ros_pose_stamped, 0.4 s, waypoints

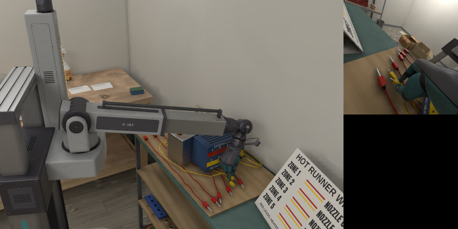R 709 -68 888, 7 -8 -99, -79 -61 0, 0, tips 16 44 120, 16 63 122, 7 34 73, -8 29 65, -17 31 57. Base. Camera 249 -1257 1884, 13 87 -48, 99 -14 1
pose: {position: {x: 0.7086, y: -0.0684, z: 0.8881}, orientation: {x: 0.896, y: -0.441, z: 0.050, w: 0.023}}
gripper: {position: 0.0000}
thumb: {thumb_x: 0.0164, thumb_y: 0.0436, thumb_z: 0.1203}
index: {index_x: 0.0156, index_y: 0.0630, index_z: 0.1223}
middle: {middle_x: 0.0070, middle_y: 0.0337, middle_z: 0.0728}
ring: {ring_x: -0.0078, ring_y: 0.0286, ring_z: 0.0646}
little: {little_x: -0.0168, little_y: 0.0310, little_z: 0.0567}
base: {forward: 0.0000, left: 0.0000, turn_left: 0.000}

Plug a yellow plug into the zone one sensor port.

pose: {position: {x: 0.7086, y: -0.0685, z: 0.8932}, orientation: {x: 0.896, y: -0.440, z: 0.047, w: 0.026}}
thumb: {thumb_x: 0.0224, thumb_y: 0.0796, thumb_z: 0.0943}
index: {index_x: 0.0253, index_y: 0.0203, index_z: 0.0996}
middle: {middle_x: 0.0071, middle_y: 0.0327, middle_z: 0.0698}
ring: {ring_x: -0.0081, ring_y: 0.0289, ring_z: 0.0632}
little: {little_x: -0.0164, little_y: 0.0310, little_z: 0.0575}
base: {forward: 0.0000, left: -0.0002, turn_left: 0.000}
